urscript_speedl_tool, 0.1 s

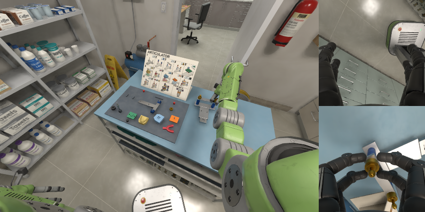R 394 611 545, 0 100 0, -69 0 -72, 16, tips 18 -16 130, 18 16 130, -18 16 130, -18 -16 130. L -485 603 10, 0 100 0, 98 0 17, 126, tips 18 74 147, 18 -74 147, -18 -74 147, -18 74 147. Base. Head -10 50. Camera 691, 0 77 64, 100 0 0

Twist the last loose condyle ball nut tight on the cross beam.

speedl(in_tool([0.000, 0.001, 0.003, -0.03, 0.01, -2.11]), a=5) # right
rq_move(222) # right
set_thumb([0.000, 0.000, 0.000]) # right
set_index([0.000, 0.000, 0.000]) # right
set_middle([0.000, 0.000, 0.000]) # right
set_ring([0.000, 0.000, 0.000]) # right
speedl(in_tool([0.000, 0.000, 0.000, 0.00, 0.00, 0.00]), a=5) # left
rq_move(0) # left
set_thumb([0.000, 0.000, 0.000]) # left
set_index([0.000, 0.000, 0.000]) # left
set_middle([0.000, 0.000, 0.000]) # left
set_ring([0.000, 0.000, 0.000]) # left
set_base([0.000, 0.000, 0.00])
set_head([0.00, 0.00])
